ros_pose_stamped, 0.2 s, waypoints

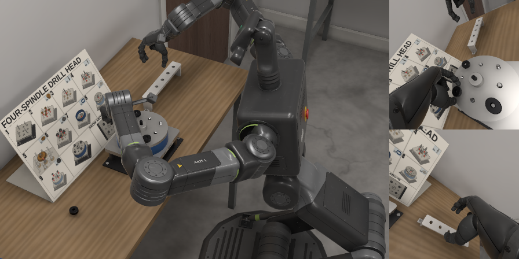R 472 -198 182, 0 1 -100, 97 -25 0, 59, tips 15 10 124, 24 84 125, 6 84 125, -10 40 66, -22 39 60. L 495 100 130, 0 0 -100, -53 85 0, 10, tips 0 -29 124, 30 -64 126, 7 -44 75, -10 -41 67, -21 -40 60. Camera -45 1357 1391, 17 -71 -68, -97 -23 0
right_pose: {position: {x: 0.4716, y: -0.1984, z: 0.1820}, orientation: {x: -0.791, y: -0.611, z: -0.004, w: 0.005}}
right_gripper: {position: 0.0587}
right_thumb: {thumb_x: 0.0146, thumb_y: 0.0100, thumb_z: 0.1242}
right_index: {index_x: 0.0237, index_y: 0.0836, index_z: 0.1250}
right_middle: {middle_x: 0.0061, middle_y: 0.0839, middle_z: 0.1251}
right_ring: {ring_x: -0.0096, ring_y: 0.0402, ring_z: 0.0658}
right_little: {little_x: -0.0217, little_y: 0.0393, little_z: 0.0598}
left_pose: {position: {x: 0.4949, y: 0.1000, z: 0.1302}, orientation: {x: 0.277, y: -0.961, z: 0.000, w: 0.002}}
left_gripper: {position: 0.0098}
left_thumb: {thumb_x: 0.0000, thumb_y: -0.0294, thumb_z: 0.1243}
left_index: {index_x: 0.0298, index_y: -0.0642, index_z: 0.1260}
left_middle: {middle_x: 0.0066, middle_y: -0.0443, middle_z: 0.0747}
left_ring: {ring_x: -0.0097, ring_y: -0.0408, ring_z: 0.0670}
left_little: {little_x: -0.0213, little_y: -0.0397, little_z: 0.0599}

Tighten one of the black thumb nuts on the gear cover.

right_pose: {position: {x: 0.4715, y: -0.1983, z: 0.1822}, orientation: {x: -0.791, y: -0.611, z: -0.004, w: 0.004}}
right_gripper: {position: 0.0592}
right_thumb: {thumb_x: 0.0148, thumb_y: 0.0094, thumb_z: 0.1241}
right_index: {index_x: 0.0238, index_y: 0.0833, index_z: 0.1250}
right_middle: {middle_x: 0.0061, middle_y: 0.0832, middle_z: 0.1252}
right_ring: {ring_x: -0.0096, ring_y: 0.0402, ring_z: 0.0659}
right_little: {little_x: -0.0216, little_y: 0.0393, little_z: 0.0599}
left_pose: {position: {x: 0.4944, y: 0.0998, z: 0.1305}, orientation: {x: 0.277, y: -0.961, z: 0.001, w: 0.002}}
left_gripper: {position: 0.0196}
left_thumb: {thumb_x: 0.0170, thumb_y: -0.0224, thumb_z: 0.1243}
left_index: {index_x: 0.0148, index_y: -0.0702, index_z: 0.1260}
left_middle: {middle_x: 0.0066, middle_y: -0.0443, middle_z: 0.0744}
left_ring: {ring_x: -0.0097, ring_y: -0.0408, ring_z: 0.0662}
left_little: {little_x: -0.0209, little_y: -0.0396, little_z: 0.0591}
